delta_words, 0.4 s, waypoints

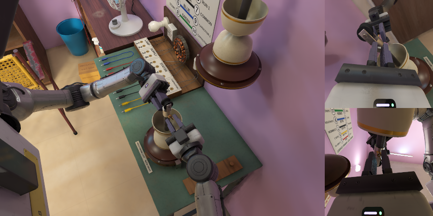R 24 594 352, -42 7 90, -84 34 -42, 16. L -7 593 416, 43 1 -90, -59 76 -27, 12. Base. Camera 866, -1 83 56, 100 2 0

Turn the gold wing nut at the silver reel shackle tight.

R right 1 near 2 tipaway 20 ccw 4 tipright 44 L right 0 tipnear 19 tipleft 38 close 12 B500500500
